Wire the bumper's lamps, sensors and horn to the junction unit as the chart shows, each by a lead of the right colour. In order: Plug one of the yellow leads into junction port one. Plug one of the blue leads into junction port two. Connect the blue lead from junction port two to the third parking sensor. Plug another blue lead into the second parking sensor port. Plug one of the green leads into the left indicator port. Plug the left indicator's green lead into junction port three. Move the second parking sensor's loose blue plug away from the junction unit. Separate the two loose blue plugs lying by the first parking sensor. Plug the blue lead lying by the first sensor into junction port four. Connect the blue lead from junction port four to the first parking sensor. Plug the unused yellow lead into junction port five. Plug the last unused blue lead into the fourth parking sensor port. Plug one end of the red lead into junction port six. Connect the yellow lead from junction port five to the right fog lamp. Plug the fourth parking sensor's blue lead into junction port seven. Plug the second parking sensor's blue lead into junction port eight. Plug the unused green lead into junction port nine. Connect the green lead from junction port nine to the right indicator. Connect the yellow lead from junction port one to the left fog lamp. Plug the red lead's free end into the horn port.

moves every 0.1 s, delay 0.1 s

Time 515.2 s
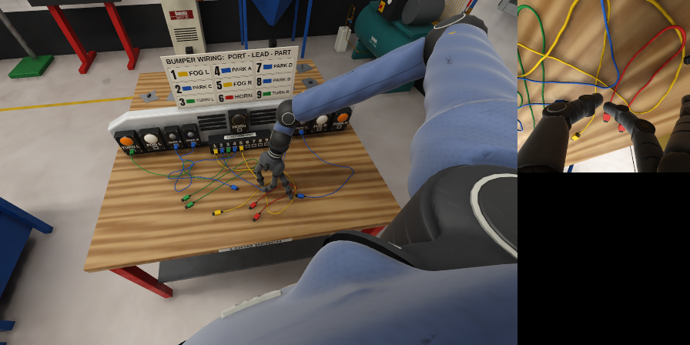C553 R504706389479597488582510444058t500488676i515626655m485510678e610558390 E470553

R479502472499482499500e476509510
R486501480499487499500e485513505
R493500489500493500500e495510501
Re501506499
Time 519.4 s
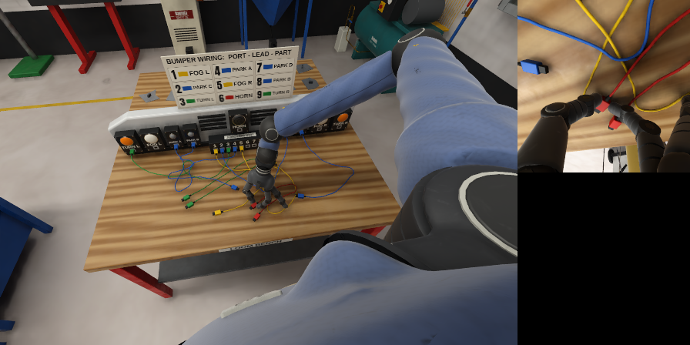C553 R497716376484597482595510469063t500487676i515626655m485519679e598567394 E470553

R500497498
R500489499
R499481499
R499475498e506487499
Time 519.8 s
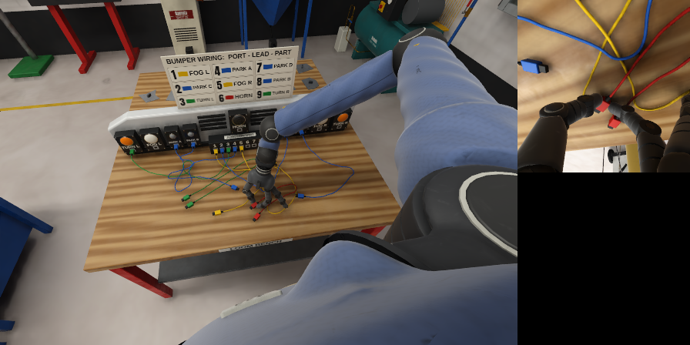C553 R497714376484597482595510469063t500487675i515626655m485519678e599566393 E470553

R500476498e506487499
R499484499e502491500
R500494499
hold
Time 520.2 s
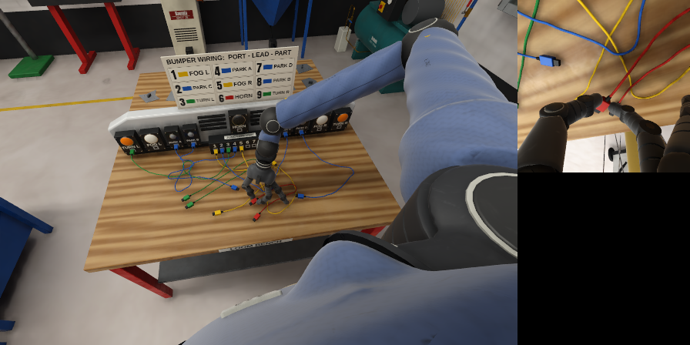C553 R497706376484597482595510469063t500487675i515626655m485519678e601561393 E470553

hold
hold
R500498504500506500500
R500497510499513500500
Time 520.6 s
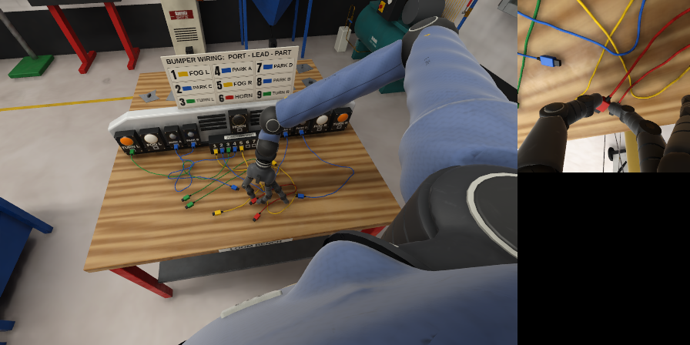C553 R497705376484597482595509469063t500487675i515626655m485519678e601561393 E470553

R500497516499520500500
R500497521499525499500
R500496524499528500500
R500496525500529500500e512501494
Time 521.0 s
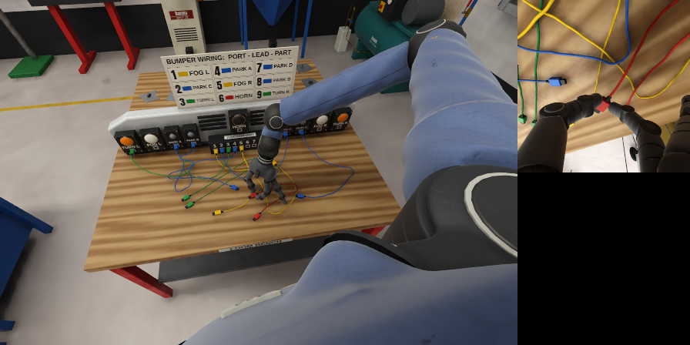C553 R497705383480597485583508444063t500487675i515626655m485519678e605562391 E470553

R500496525500530500500
R499496524499530500500
R500497524499530500500
R500497525500530500500
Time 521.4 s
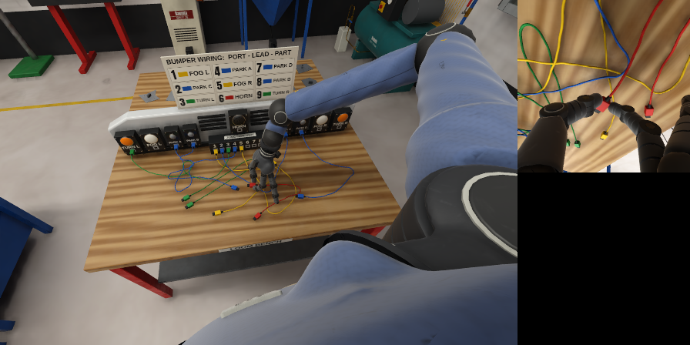C553 R497704394476597493551507414063t500487675i515626655m485519678e610563389 E470553

R501498524500530501500e504503497
R500498524500529501500
R499498524499529501500
R499498524499530501500
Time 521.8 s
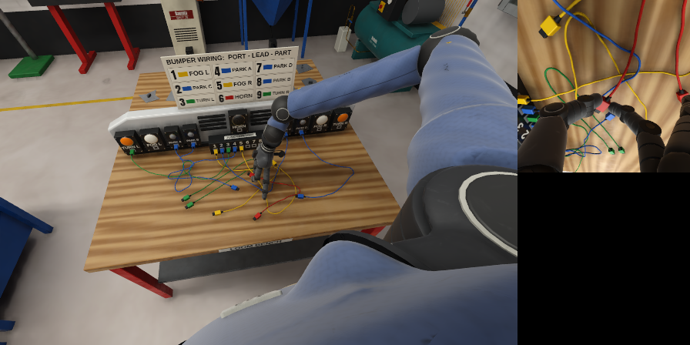C553 R497704406475597503509506401063t500487675i515626655m485519678e611564388 E470553

R499498525500530501500
R500499524500530500500
R500499525500530500500e491505504
R499499525500529501500e489503505
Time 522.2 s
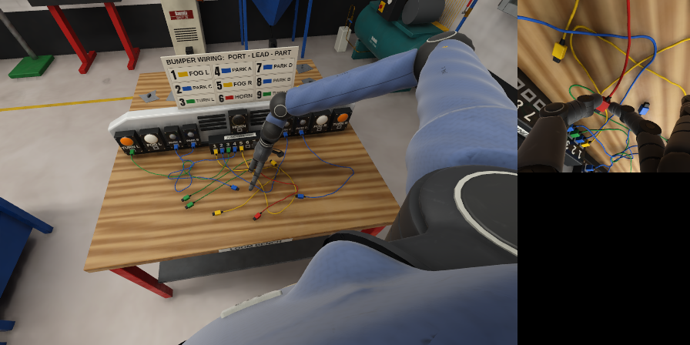C553 R496704417477597513465504406063t500487675i515626655m485519678e610567388 E470553

R499500524500528501500e488505505
R498501524500525501500e487506505
R497505525501518500500
R497510525501511500500
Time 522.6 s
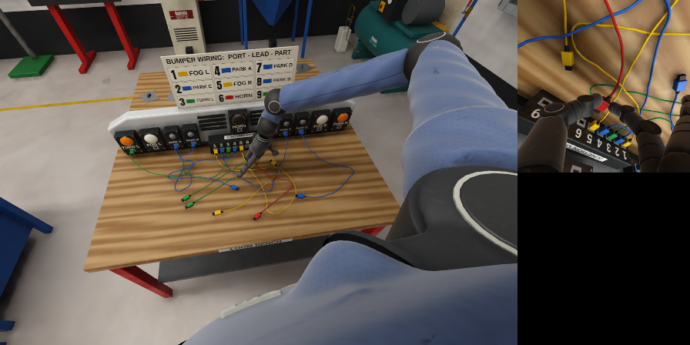C553 R496705428483596520430502428063t500487675i515626655m485519678e605568390 E470553

R496512523
R497510520
R498505511
R499501503
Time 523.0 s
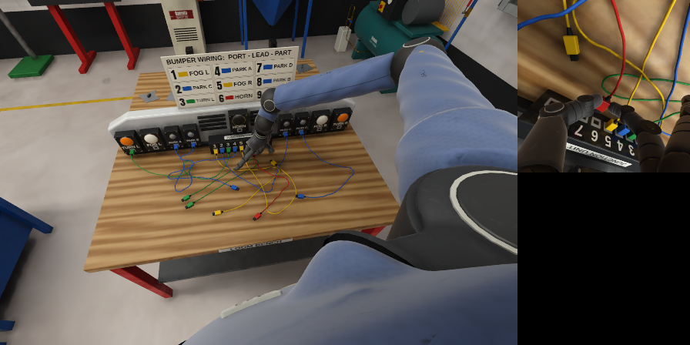C553 R495710439485596522424503436063t500487675i515626655m485519678e600572392 E470553

hold
hold
hold
hold
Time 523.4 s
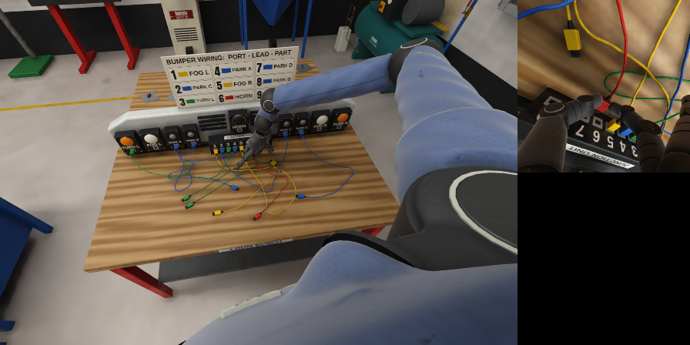C553 R495711440485596522424503435063t500487675i515626655m485519678e599572392 E470553

R494498501501500500500
R489498504502500500500
R486498506502500500500
R487498506502500500500
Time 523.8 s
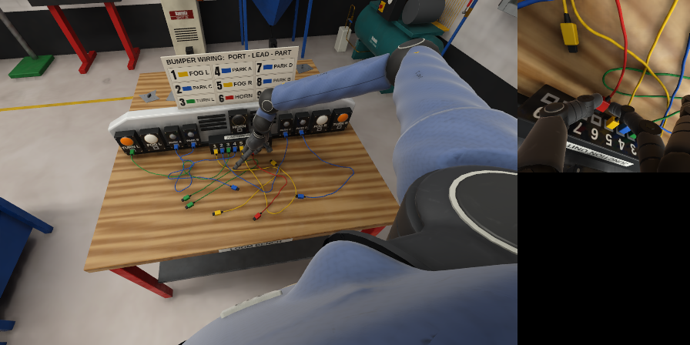C553 R492711441484596524424504435063t500487675i515626655m485519678e597573393 E470553

R491498506
R496498505e493499503
R499498503
hold
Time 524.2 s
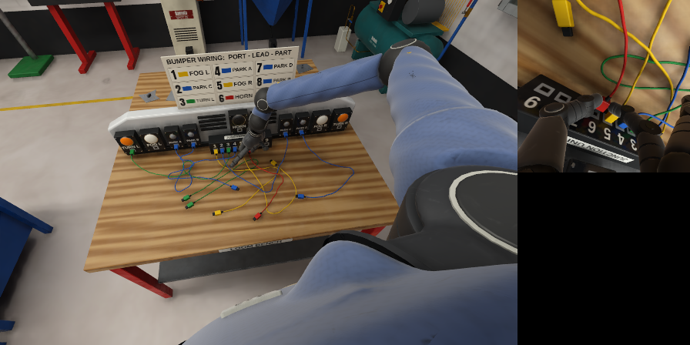C553 R489710444484596525424505435063t500487675i515626655m485519678e594573394 E470553

hold
hold
hold
hold
R500498505500497501500
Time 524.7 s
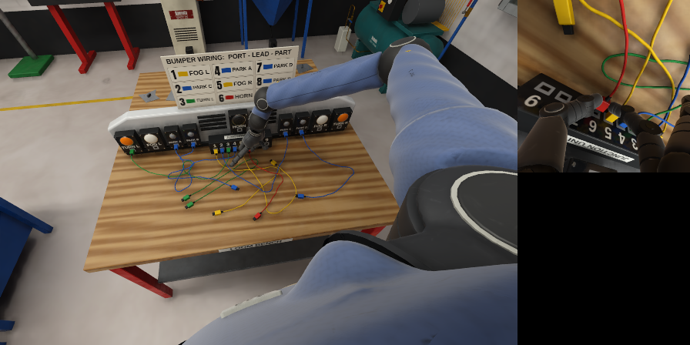C553 R489710445484596525424505435063t500487675i515626655m485519678e593572395 E470553

R500498511500495501500
R500498509
R499498503501499501500
Rt500494504m500492500
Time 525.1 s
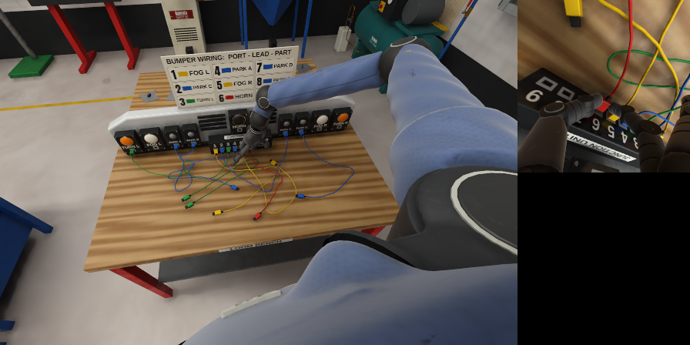C553 R489710447482596524427504432063t500487675i515626655m485519678e593572395 E470553

Rt500491505m500491500
R498498502500501500500t500491505m500491500
Rt500494503m500489498
Rt500501500m500491497
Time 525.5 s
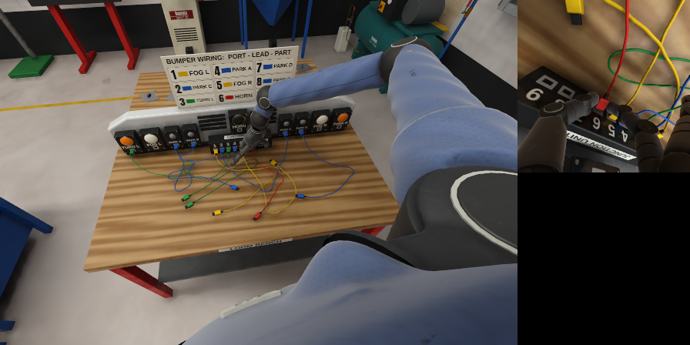C553 R489710448482595524427503432069t500479679i515626655m485514679e594572395 E470553

R500498500t500505497m500493496
Rt500506497m500497497
R501498499t500510494m500501498
R501498497t500513493m500502498
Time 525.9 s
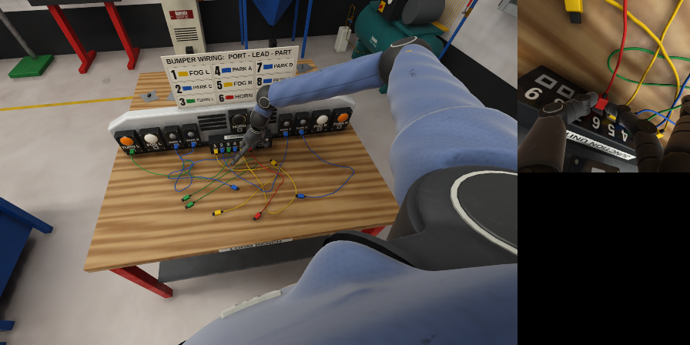C553 R489710448482595524427503432068t500479679i515626655m485513678e594572394 E470553

Rt500515492m500502498
Rt500515493m500500499
Rm500496500
Rt500510498m500492501
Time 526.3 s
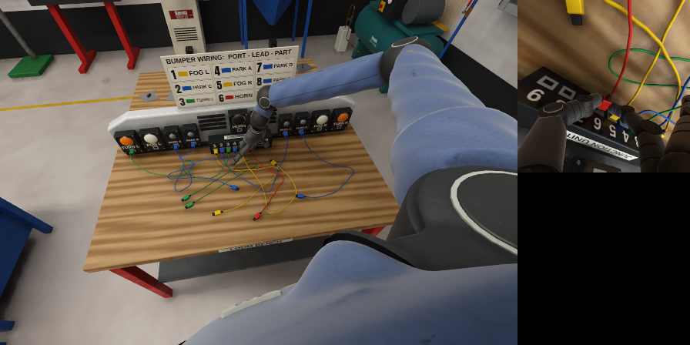C553 R489710448482595524427503432063t500487674i515626655m485519677e594572394 E470553

hold
Rt500495502m500497499
Rt500492497m500502498
Rt500492497m500506498
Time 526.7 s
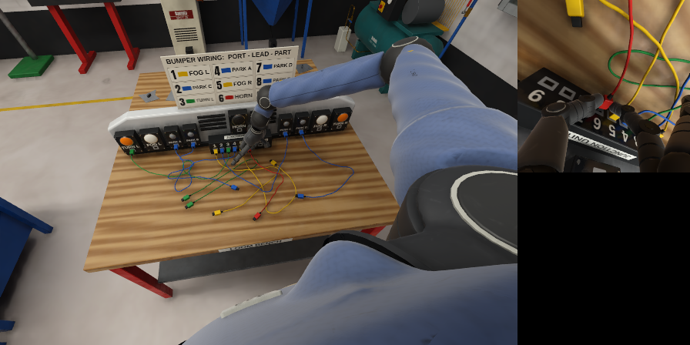C553 R489710448482595524427503432063t500488676i515626655m485520680e594572394 E470553

Rt500492496m500507498
Rt500494499
Rt500498501
Rt500501502m500504503
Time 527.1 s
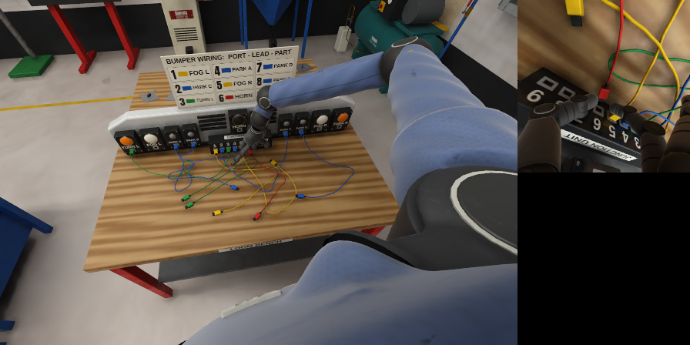C553 R489710448482595524427503432074t500478672i515626655m485522676e594572394 E470553

Rm500499503
Rm500494502
Rm500493501
Rm500494501
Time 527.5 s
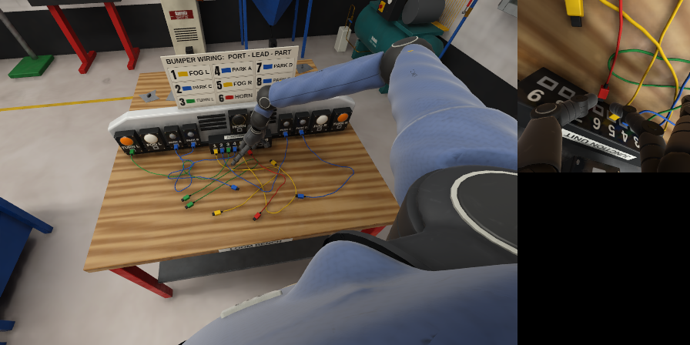C553 R489710448482595524427503432073t500478674i515626655m485521678e594572394 E470553

Rm500498501
Rm500503501
Rm500509500
R500496496m500507498
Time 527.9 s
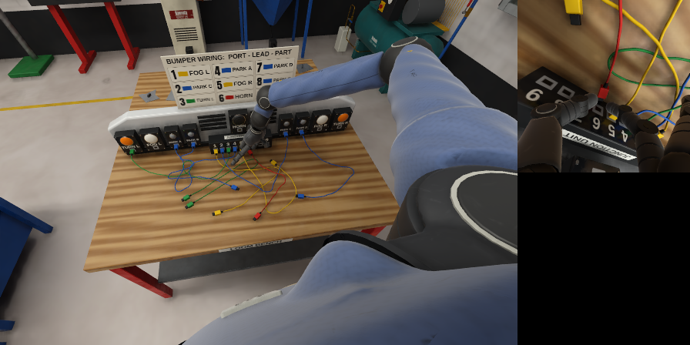C553 R489710448482595524427503432070t500478674i515626655m485516679e594572394 E470553

R500493492m500507498
R500495490500499498500m500508498
R499500489499497495500t500499501m500502500
R498503491499496493500t500497502m500498501
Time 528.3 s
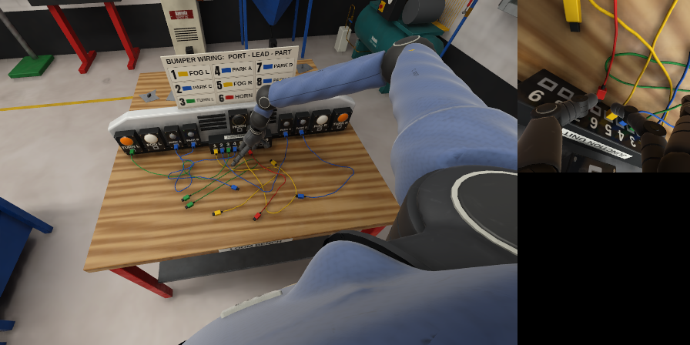C553 R489709445483596524428505431074t500478674i515626655m485524676e595571394 E470553

R499504493499496492500t500497502
R499504493500496491500t500497502
R499504493500496491500m500498501
R499502494500497494500
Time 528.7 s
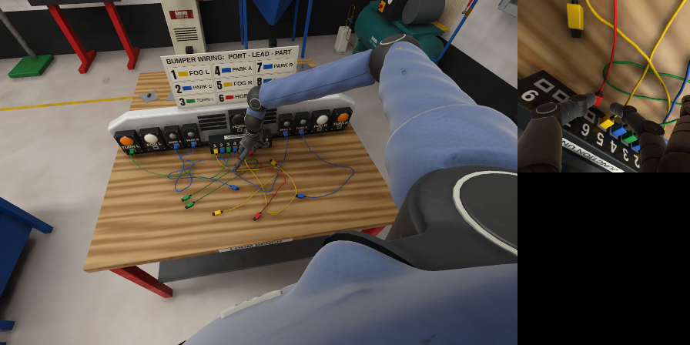C553 R489711442493597523433512427076t500475676i515626655m485521677e588571396 E470553

hold
R500498498
hold
hold
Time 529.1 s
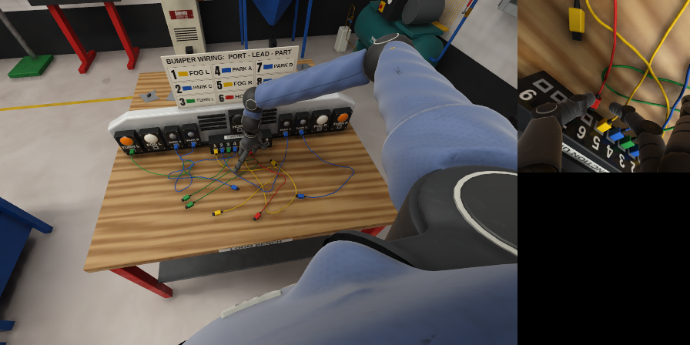C553 R489712441496597522435514425077t500474677i515626655m485520678e584571398 E470553

hold
R502494502500497502500
R506490505500495504500
R508488506500494505500
R506489505500494504500
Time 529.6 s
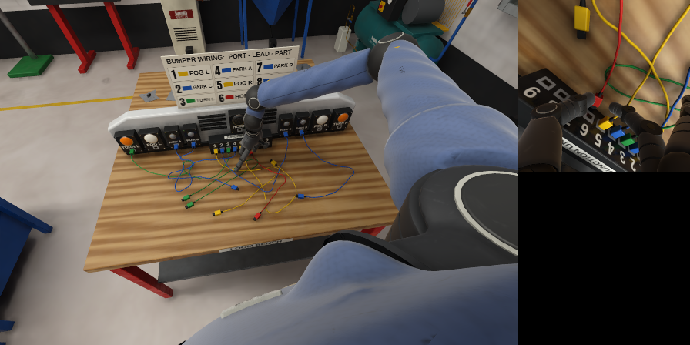C553 R491710443493597522437513423077t500474677i515626655m485520678e588570397 E470553

R503492503500496503500
hold
hold
hold
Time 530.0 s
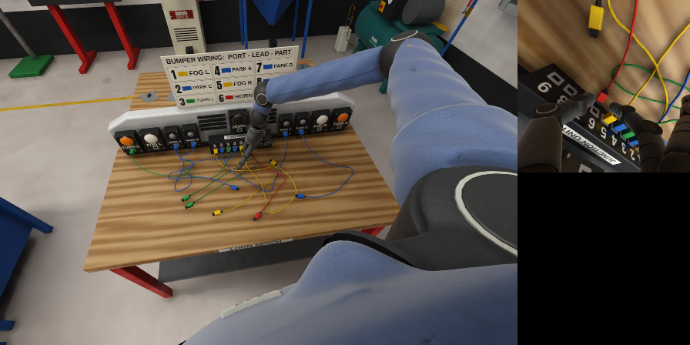C553 R492708445487597521441510420077t500474677i515626655m485520678e592569395 E470553

Rt500502500m500502500
hold
hold
hold
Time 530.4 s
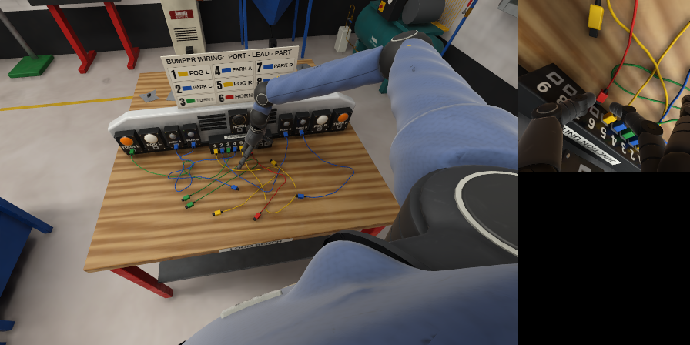C553 R492708444487597521441510420076t500475677i515626655m485522678e593569395 E470553

hold
hold
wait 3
R498506498e493502502
R496513499499500500500
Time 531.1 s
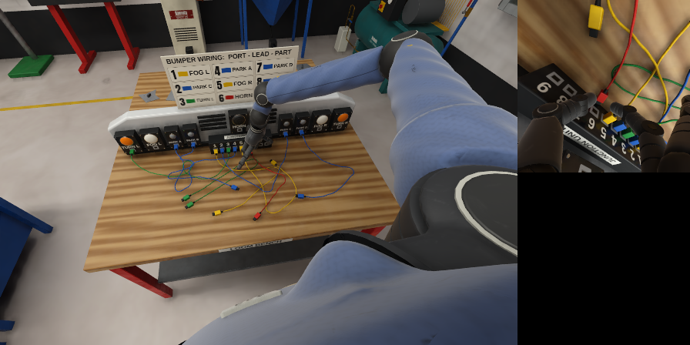C553 R492708445487597521441510420076t500476677i515626655m485522678e593569395 E470553

R496514500
R499512502
R500509502
R500506502
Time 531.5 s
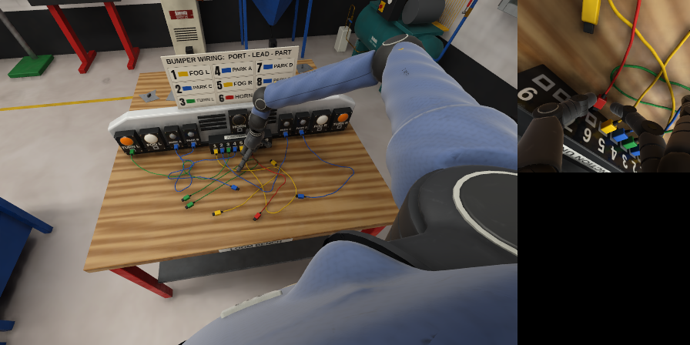C553 R491714445487597520441509420075t500477677i515626655m485522678e590571396 E470553

R500504501500500500500
hold
Rt500498499
Rm500501500
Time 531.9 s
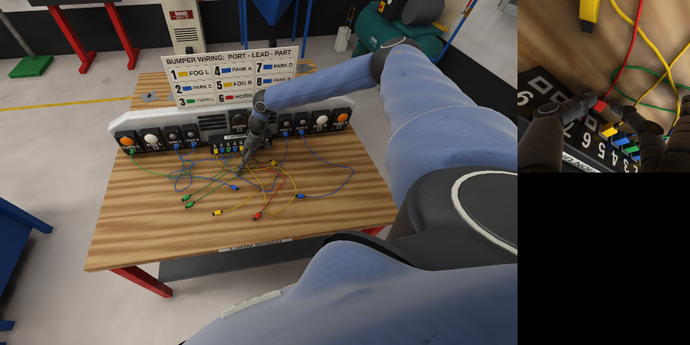C553 R491716446487597521441510420074t500477677i515626655m485522678e589573396 E470553

Rt500497499m500502500
Rt500496500m500503500
Rt500507501m500492500
Rt500509502m500493501
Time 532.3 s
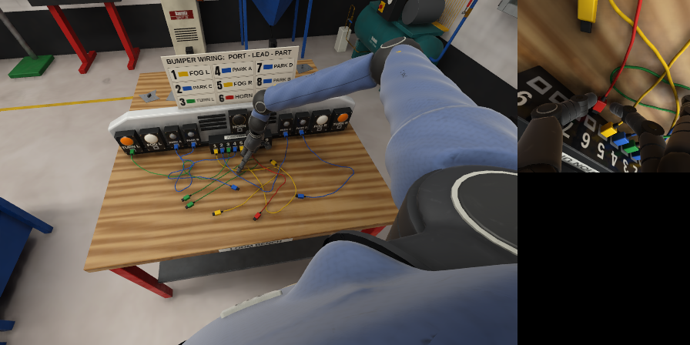C553 R491716445487597521441510420074t500477675i515626655m485522677e589573396 E470553

Rm500492501
Rt500505501m500492501
Rm500491499
R499500498m500489497
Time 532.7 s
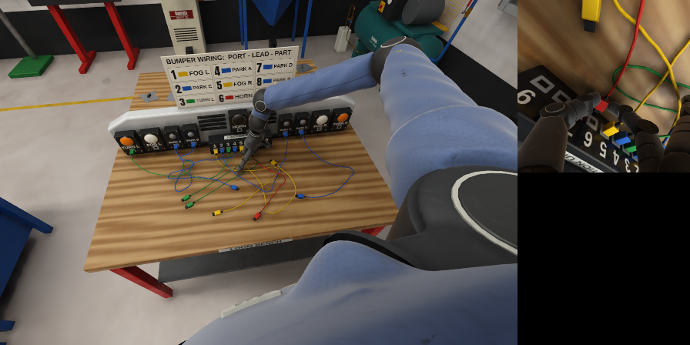C553 R491716446487597521441510420066t500483678i515626655m485516680e589573396 E470553

Rm500488495
Rm500491495
Rm500493496
Rm500495496
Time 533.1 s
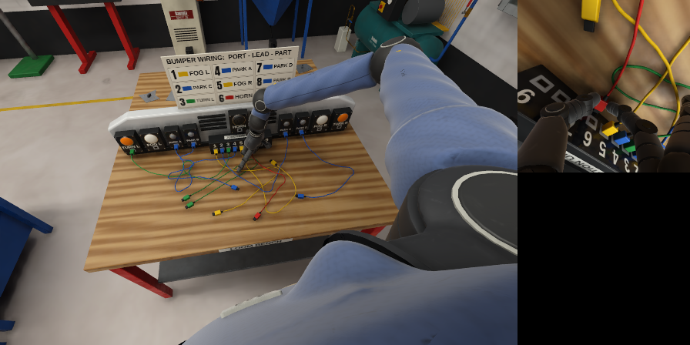C553 R491716446487597521441510420065t500483678i515626655m485515679e589573396 E470553

hold
Rm500494496
Rm500492496
Rm500491496
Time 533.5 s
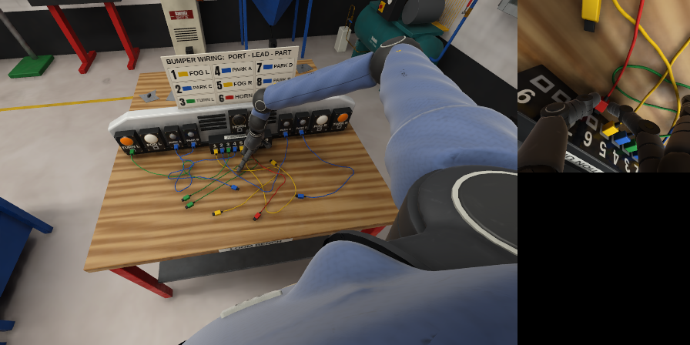C553 R491716446488597521441510420065t500483678i515626655m485516678e589573396 E470553

Rm500490497
R500497496m500489498
R501491491m500491500
R501482489m500491500
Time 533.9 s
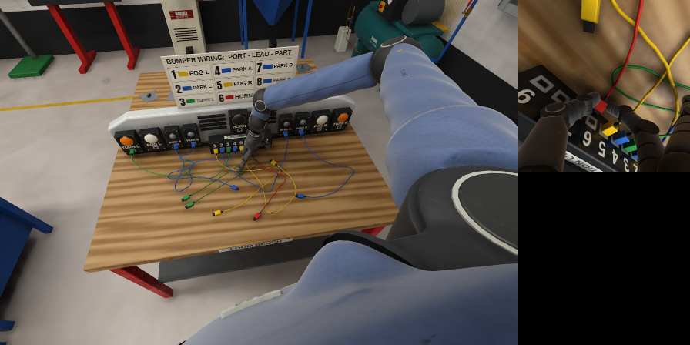C553 R491715445488597521441509420066t500482679i515626655m485515678e589572396 E470553

R501473492
R500474496m500492497
R499484498m500494496
R499495499
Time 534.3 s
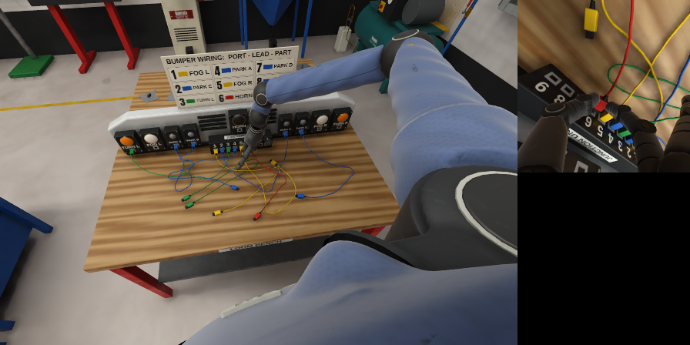C553 R491706443487597521441509420066t500482679i515626655m485514680e593568395 E470553

hold
hold
hold
R501500495501506498500
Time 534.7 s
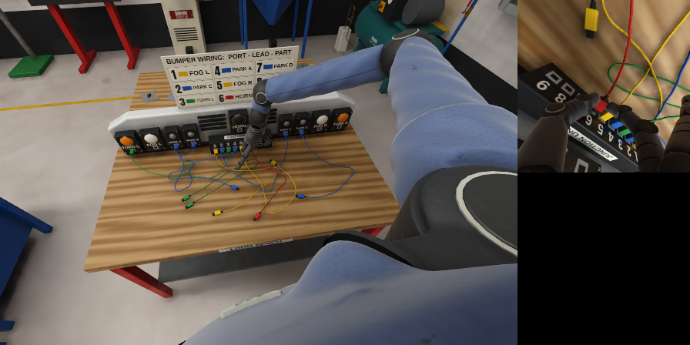C553 R491706443487597520441509420066t500482679i515626655m485515679e593568395 E470553

R503502492501512496500e487503504
R502504491501516495500e483504505
R502504491501517495500e480507505
R503505491500516495500e482509504
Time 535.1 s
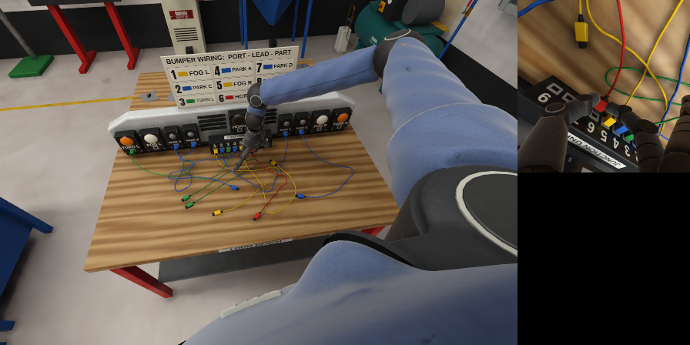C553 R492708441496597523428513432066t500482679i515626655m485515679e589569397 E470553

R502503492500513496500e482507504
R501501495500508497500
hold
R500498499
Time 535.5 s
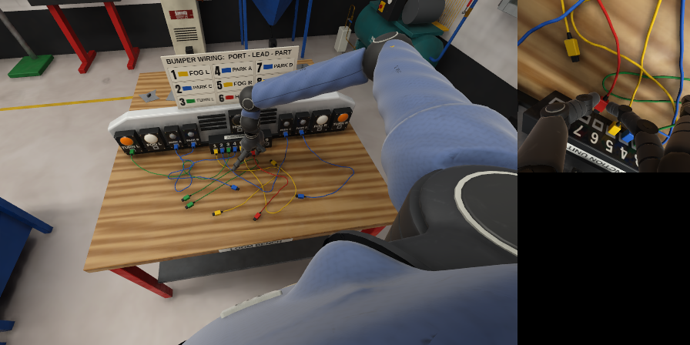C553 R494709438504597523419517444066t500482679i515626655m485515679e583571398 E470553

hold
hold
hold
R494498502501500499500
R488498505502500498500
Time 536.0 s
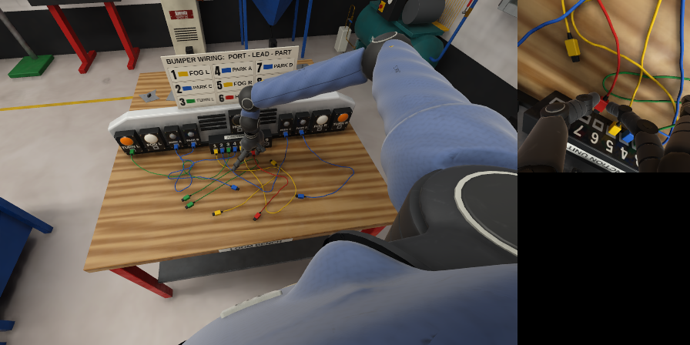C553 R494709439505597523419517444066t500482679i515626655m485515679e583571398 E470553

R485498506502500497500
R486498506502500497500
R490498507
R495498506501500499500
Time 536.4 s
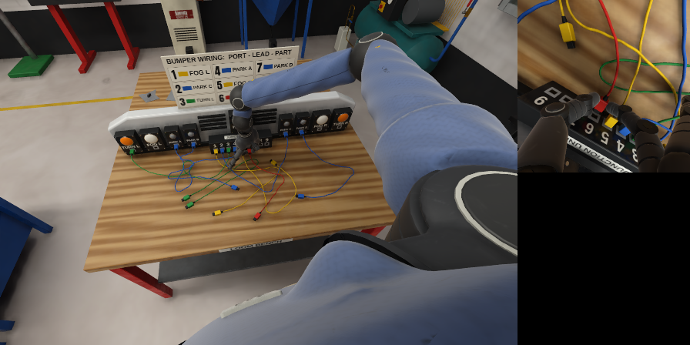C553 R488709442508596526420522444066t500482679i515626655m485515679e575572400 E470553

R499498503
hold
R500498499
hold
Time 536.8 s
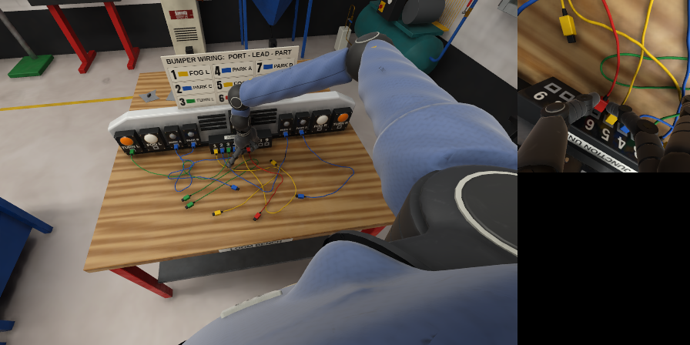C553 R487709444509596526420522444066t500482679i515626655m485515679e573572400 E470553

hold
hold
R500498505500497500500
R500498510501495500500
R500498508501496500500
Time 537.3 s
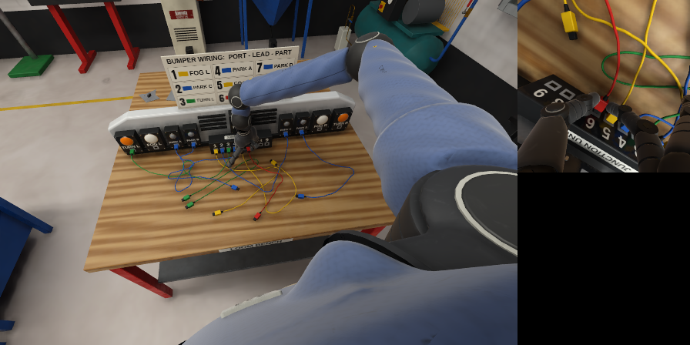C553 R488709445508596526422522442066t500482679i515626655m485515679e573572400 E470553

Rm500499499
hold
Rm500497499
Rm500495499
R497498503m500494499
